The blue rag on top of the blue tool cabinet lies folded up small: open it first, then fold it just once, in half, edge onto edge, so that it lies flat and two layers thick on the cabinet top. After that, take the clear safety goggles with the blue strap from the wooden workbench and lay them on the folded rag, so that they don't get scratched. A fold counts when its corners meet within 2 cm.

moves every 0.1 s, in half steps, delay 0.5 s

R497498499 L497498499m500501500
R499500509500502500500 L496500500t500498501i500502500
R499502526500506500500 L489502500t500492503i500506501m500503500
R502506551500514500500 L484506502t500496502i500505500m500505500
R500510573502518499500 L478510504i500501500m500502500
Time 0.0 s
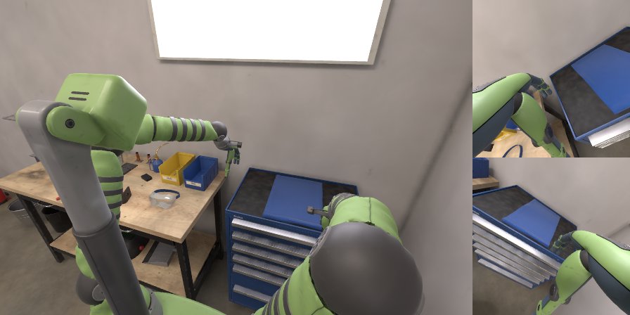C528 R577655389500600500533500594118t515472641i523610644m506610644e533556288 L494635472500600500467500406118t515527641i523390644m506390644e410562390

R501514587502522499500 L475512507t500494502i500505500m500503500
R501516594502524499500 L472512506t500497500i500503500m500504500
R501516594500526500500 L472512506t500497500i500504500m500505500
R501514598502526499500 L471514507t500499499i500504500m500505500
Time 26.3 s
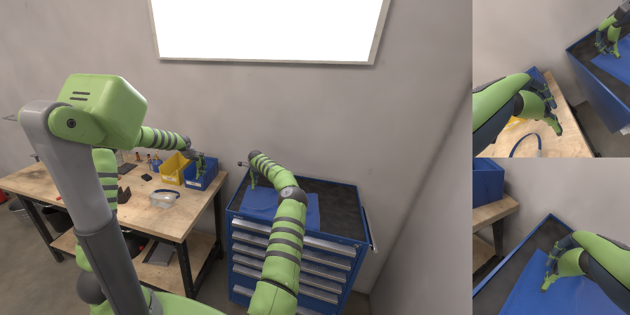C528 R523691513498600492523508597032t515517647i523564644m506565644e544626400 L449663498498600493467492406034t515484647i523435644m506435644e396569402

hold
Rt500503500i500498500m500497500
Rt500505500i500496500m500495500
Rt500505500
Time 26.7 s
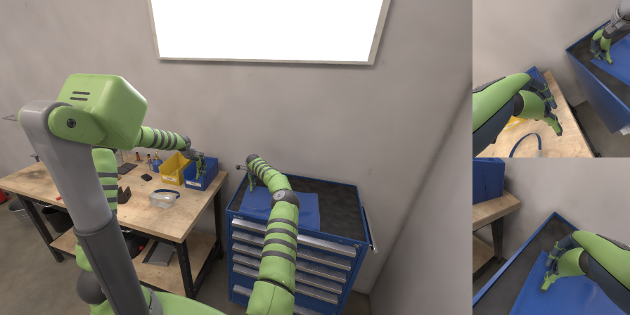C528 R522696515498600493523508597031t515517647i523563644m506565644e542629401 L449663498498600493467492406034t515484647i523435644m506435644e396569402

Rt500505500i500496500m500495500
Rt500505500i500496501m500495500
Rt500505500m500495500
Rt500505500i500496500m500495500
Rt500505500i500495500m500495500
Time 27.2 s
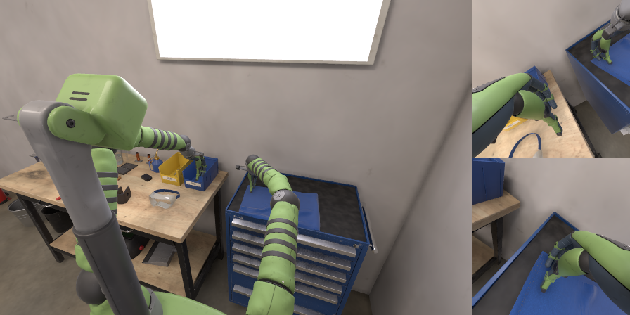C528 R522696516498600493523507597026t515520647i523561643m506561644e542630401 L449663498498600493467492406034t515484647i523435644m506435644e396569402

Rt500505500i500495500m500495500
Rt500505500i500495500m500495500
Rt500505500i500495500m500495500
Rt500505500i500495500m500495500
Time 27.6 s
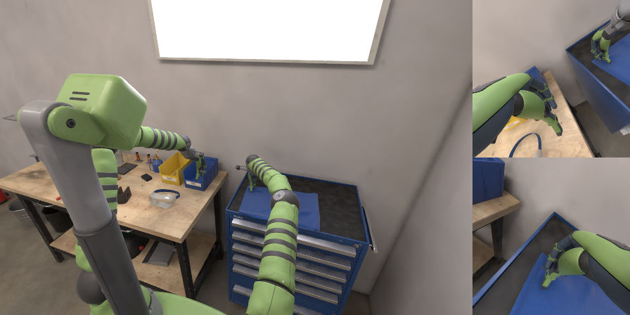C528 R522696516498600493523507597017t515524646i523556644m506555644e542630401 L449663498498600493467492406034t515484647i523435644m506435644e396569402

Ri500495500m500495500
Rt501505500i500495500m500494500
Rt501500500i500494500
Rt501501500i499498499m500498499
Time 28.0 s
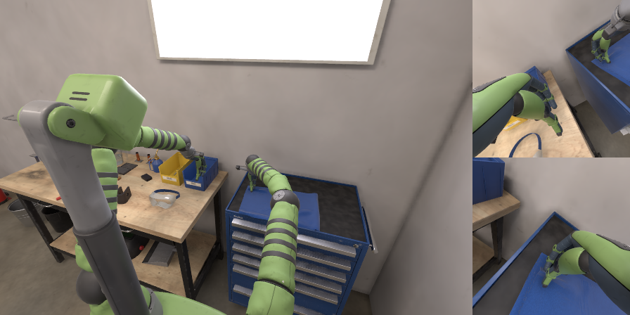C528 R522696516498600493523507597007t514527646i523550644m506549644e542630401 L449663498498600493467492406034t515484647i523435644m506435644e396569402

Rt501513499i498493496m500496496
Rt502526498i496488493m500493495
Rt503534496i495483491m499490494
hold
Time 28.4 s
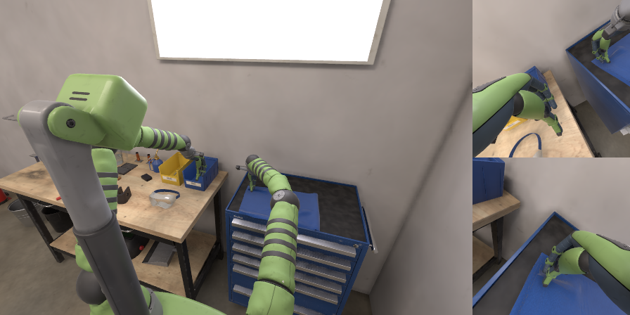C528 R522696516498600493523507597002t514527646i524545644m506544645e542630401 L449663498498600493467492406034t515484647i523435644m506435644e396569402

hold
hold
R500500496
R500488494
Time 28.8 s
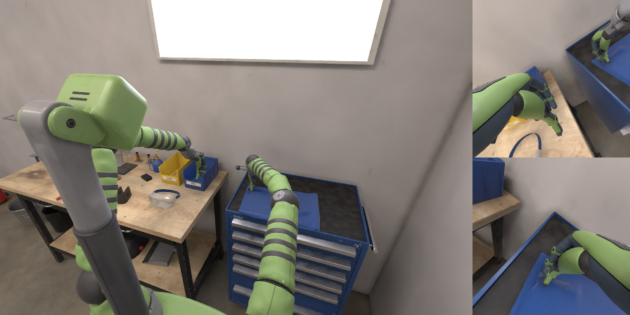C528 R522696516498600493523507597000t514529646i523544644m506544644e542630401 L449663498498600493467492406034t515484647i523435644m506435644e396569402

R498474490
R497454486e508482493
R495438482
R495438482
R496448484
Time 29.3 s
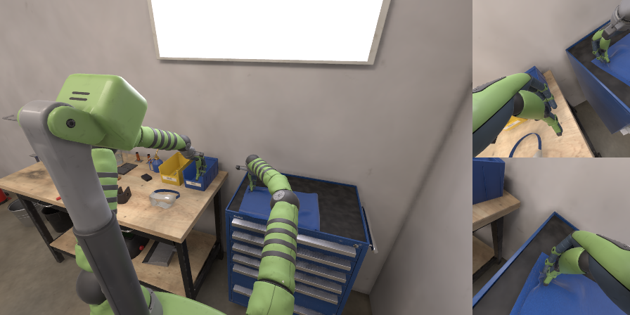C528 R522696515498600493523508597000t514530646i523544644m505543644e542629401 L449663498498600493467492406034t515484647i523435644m506435644e396569402

R498466490
hold
hold
hold
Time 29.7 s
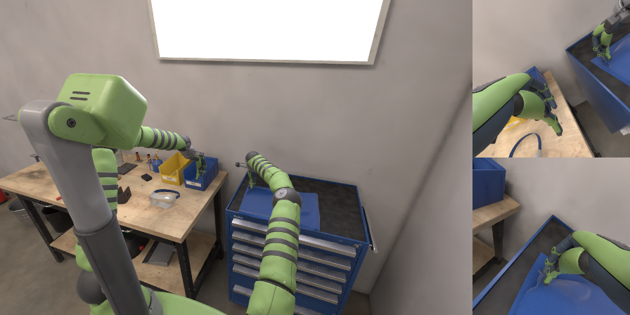C528 R521688514498600493523507597000t513530647i523544644m505543644e544625400 L449663498498600493467492406034t515484647i523435644m506435644e396569402

hold
hold
R506488483 L503498501t500501500i500499500m500499500
R512476465 L505498509t500503500i500497500m500497500
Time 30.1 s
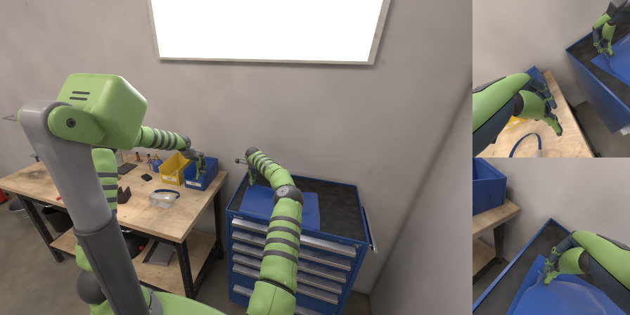C528 R521684513498600493523508597000t513530647i523544644m505543644e544623399 L449663498498600493467492406034t515484647i523435644m506435644e396569402

R524456440 L508498521t500504500i500496500m500495500
R531442418502502499500 L511498528502500499500t500503500m500497500
R539432400e583416419 L515498535t500506499i500494500m500495500
R543428387502502499500e583414409 L522498536t500503500i500497500m500498500
R544432380e580418401 L536502538502498499500t500505499i500495500m500495500
R547442375500502500500 L554506535t500502500i500499500m500499500
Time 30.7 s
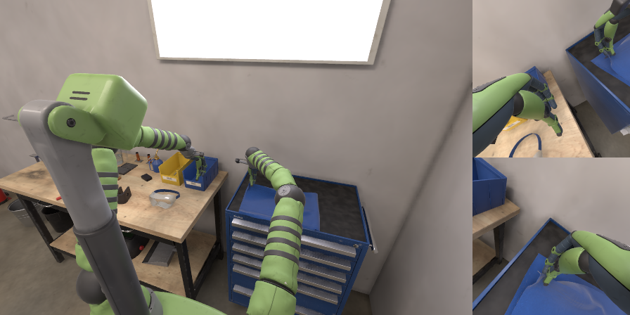C528 R522682510498600493523507597000t514530647i523544644m505543644e548618396 L450663499498600493467492406038t515486646i523433644m506433644e397569403

R545460372 L582516529502496499500m500499500
R543478372 L605522522502494499500t500497500i500503500m500503500
R539498378 L625528513500492500500i500502500m500501500
R536514388496500501500e539460410 L633530507500492500500t501489501i500506498m500503499
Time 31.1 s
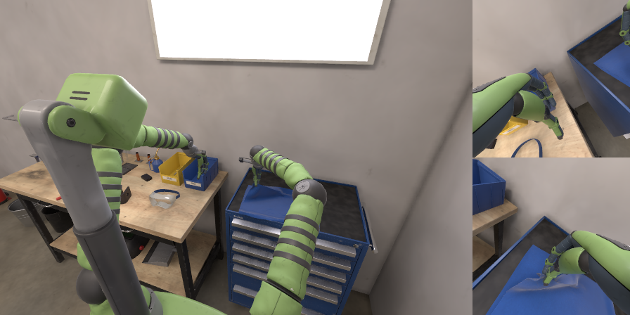C528 R528672495499600494524506597000t514530647i523544644m505543644e562604381 L452663505498600493467493406048t515491646i523428644m506428644e400572407

R531522396e532470421 L637532501500492500500t500497500i500504500m500504500
R530526405496500501500 L636534498500492500500t500496500i500504500m500505500
R525528414496500501500 L637536495500494500500i500503501m500504501
R524528422 L634542492t500497500i500501500m499500500
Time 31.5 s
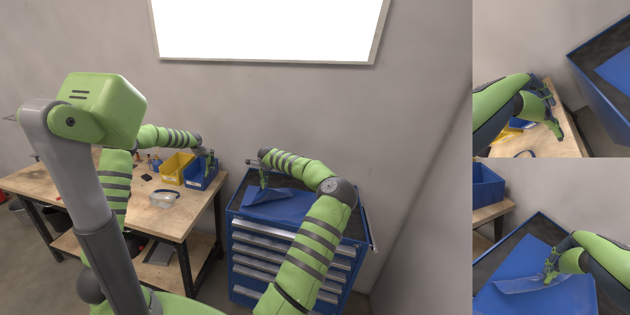C528 R535666475499600495524505597000t514530647i523544644m505543644e571591363 L465666510498600493470493405048t515491646i523428644m506428644e411577413

R520528435 L629546491500498500500t500489501i500505499m500503499
R516526447 L618546489t500498500i500501500m500501500
R510522460 L596538489t500503500m500502501
R506516472 L569528491m500501501
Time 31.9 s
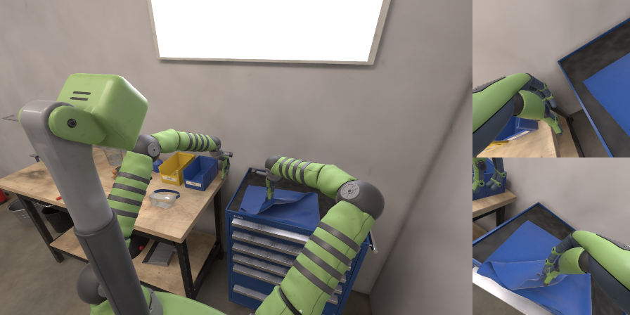C528 R541670458498600494524506597000t514530647i523544644m505543644e575586351 L487671511498600493474492404037t515484646i523433643m506432643e428585416

R502508482 L539516496
L518506497
hold
R499498498
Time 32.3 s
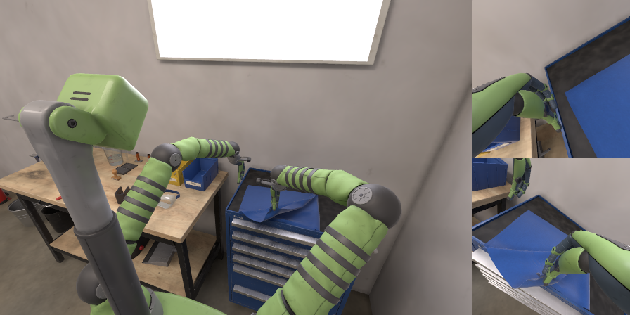C528 R544674448498600493524507597000t514530647i523544644m505543644e576583343 L508678509498600492475492403028t515478647i523436643m506434643e443595418

hold
hold
hold
hold
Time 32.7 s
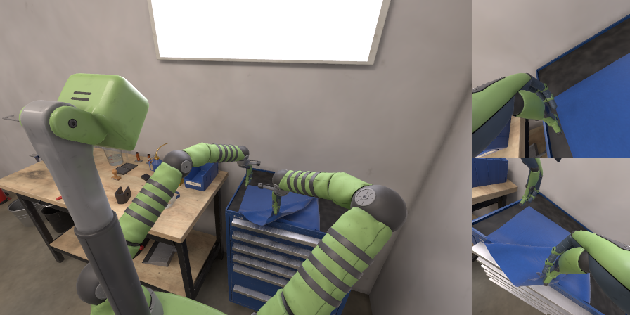C528 R545676445498600493524508597000t514530647i523544644m505543644e576582342 L515681509498600492475492403033t515483647i523435643m506435644e447598419

R496498500 L493498498
hold
hold
R496498500 L496496500
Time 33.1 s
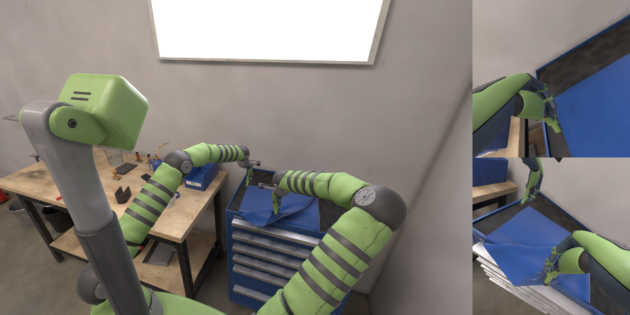C528 R545676445498600492524508597000t514530647i523544644m505543644e576582342 L515681509498600492475492403033t515483647i523435643m506435644e447598419

hold
hold
hold
L505508507
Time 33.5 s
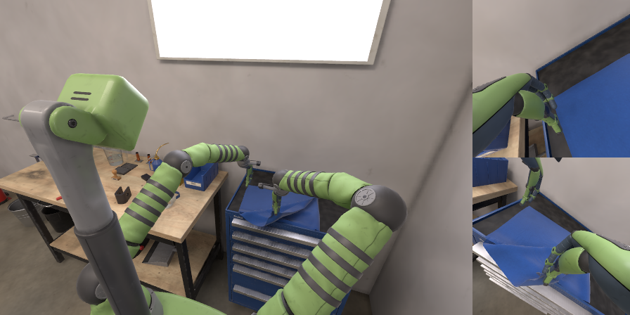C528 R545676446498600492524508597000t514530647i523544644m505543644e576582342 L515681509498600492475492403033t515483647i523435643m506435644e447598419

L510520515
L523542532
L529556542
L530562544
L524560536
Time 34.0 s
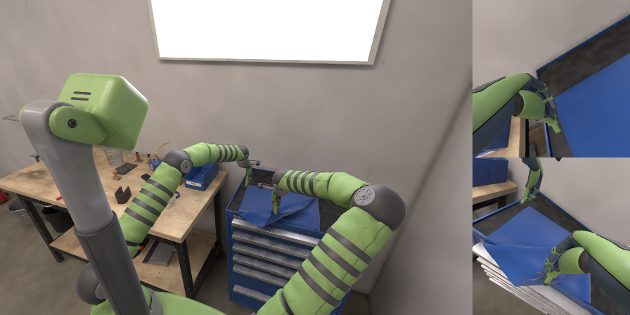C528 R545676446498600492524508597000t514530647i523544644m505543644e576582343 L515681509498600492475492403033t515483647i523435643m506435644e447598419

L514550520
L505538509
L501522502
hold
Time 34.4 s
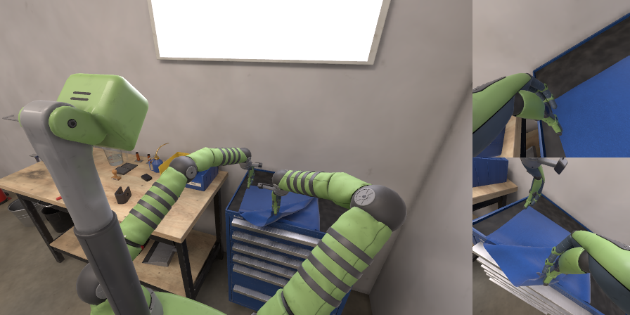C528 R545676446498600493524508597000t514530647i523544644m505543644e576582343 L519689515498600492475492403033t515483647i523435643m506435644e451610423

Lm500499500
Lm500498500
Lt500498500i500501501m500502501
Lt500495500i500503501m500504501
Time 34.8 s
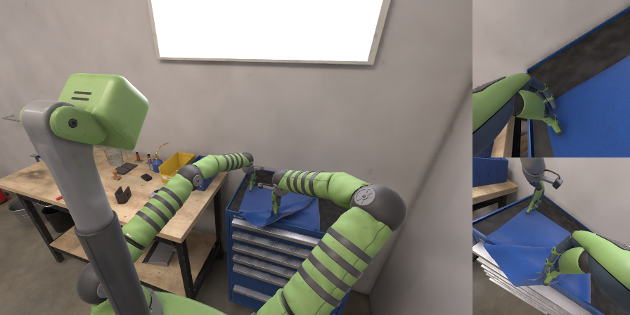C528 R545676446498600493524508597000t514530647i523544644m505543644e576582342 L521696518498600492475492403033t515483647i523436643m506436644e454618426

Li500503501
Lt500495500i500504500m500505500
Lt500495500i500505500m500505500
Lt500495500m500505500
Lt500495500i500504500m500505500
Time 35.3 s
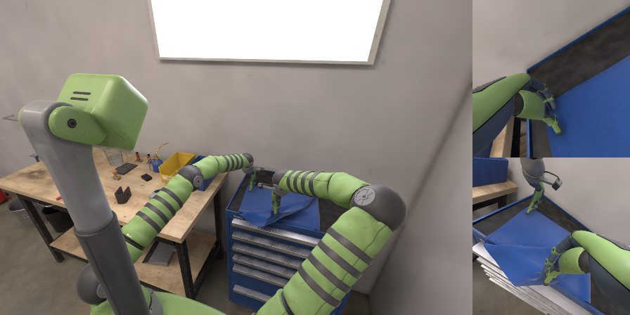C528 R545676446498600492524508597000t514530647i523544644m505543644e576582343 L521696518499600493475493403030t515483647i523437644m506438644e454618426

Lt500495500i500504500m500505500
Lt500495500i500504500m500505500
Lt500495500i500504500m500505500
Lt500495500i501504500m500505500
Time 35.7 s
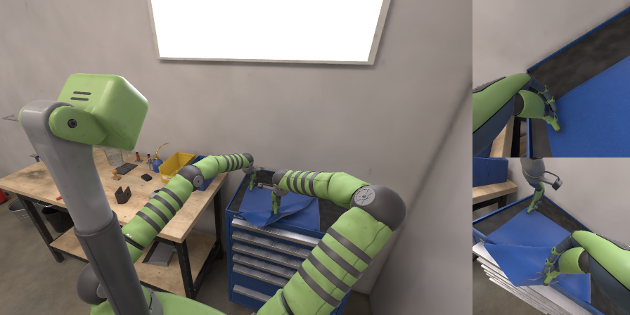C528 R545676446498600492524508597000t514530647i523544644m505543644e576582343 L521696518499600493475493403019t515478647i523443644m506444644e454618426

Li501504500m500504500
Lt500495499i500504500m500504500
Li500505500m500505500
Lt501500500i500505500
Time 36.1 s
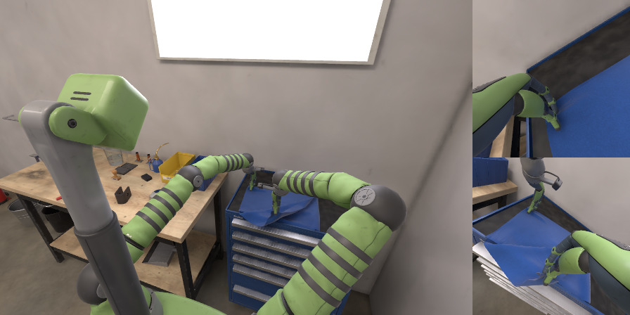C528 R545676446498600493524508597000t514530647i523544644m505543644e576582343 L521696518498600493475492403010t515475646i523448644m506450643e454618426

Li500505500m500505500
Lt500499500m500501500
Lt501487500i498506497m500503498
Lt501475498i496511493m499506495
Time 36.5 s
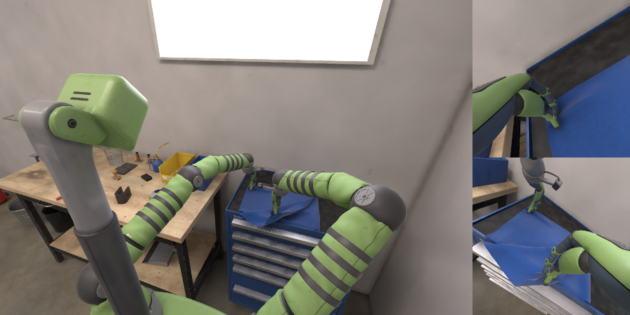C528 R545676446498600493524508597000t514530647i523544644m505543644e576582343 L521696518498600492475492403003t515471646i523453644m506455644e454618426

Lt502466496i495515491m499509494
hold
hold
hold
hold
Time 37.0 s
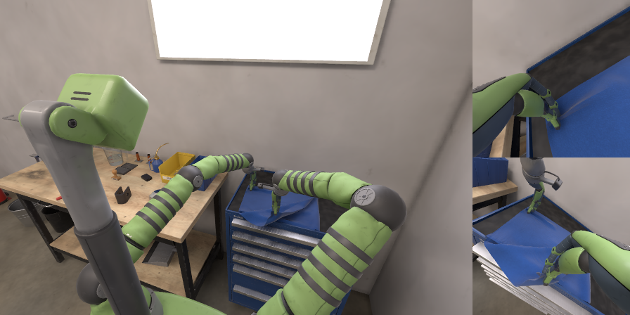C528 R545676446498600493524508597000t514530647i523544644m505543644e576582343 L521696518498600492475492403000t514471646i523457643m506456644e454618426

L497500497
L496490495
L495474491
L493454488
L492438484
L492438484
L492448486
L495466491
hold
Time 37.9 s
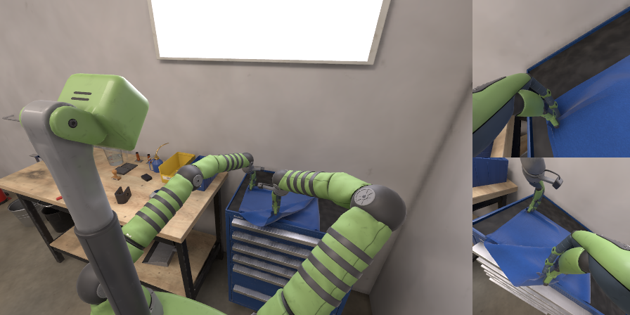C528 R545676446498600492524508597000t514530647i523544644m505543644e576582343 L521694517498600492475492403000t514470647i523457643m505455644e453616425

hold
hold
hold
R504484499504502499500 L495482493504500499500
